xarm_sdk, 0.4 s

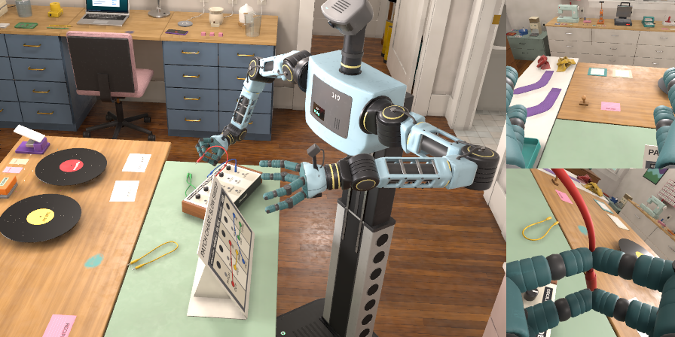R 333 -480 204, 92 39 -10, 38 -77 52, 0, tips 19 -4 109, 19 7 110, -19 6 109, -19 -4 109. L 545 328 630, 88 -45 -15, -46 -89 0, 112, tips 19 66 131, 19 -66 131, -19 -66 131, -19 66 131. Base. Camera 1134 1234 1374, -43 -72 -54, -86 50 2
right.set_servo_cartesian([332.8, -479.5, 203.6, 100.7, -58.1, 103.7])
right.set_gripper_position(0)
right.move_thumb(18.6, -4.4, 109.3)
right.move_index(18.6, 6.6, 109.8)
right.move_middle(-18.6, 5.8, 108.9)
right.move_ring(-18.6, -3.9, 109.0)
left.set_servo_cartesian([544.8, 328.5, 630.3, 178.7, -81.2, -25.8])
left.set_gripper_position(850)
left.move_thumb(18.6, 66.1, 131.1)
left.move_index(18.6, -66.1, 131.0)
left.move_middle(-18.6, -66.1, 131.0)
left.move_ring(-18.6, 66.1, 131.0)
base.move(0.0, 0.0, 0.0)

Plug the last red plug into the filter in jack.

right.set_servo_cartesian([314.2, -474.6, 200.3, 91.4, -68.7, 96.0])
right.move_thumb(18.6, 6.0, 100.7)
right.move_index(18.6, -9.0, 96.0)
right.move_middle(-18.6, -8.9, 96.0)
right.move_ring(-18.6, 10.0, 96.1)
left.set_servo_cartesian([544.6, 328.4, 630.4, 178.2, -81.3, -25.3])
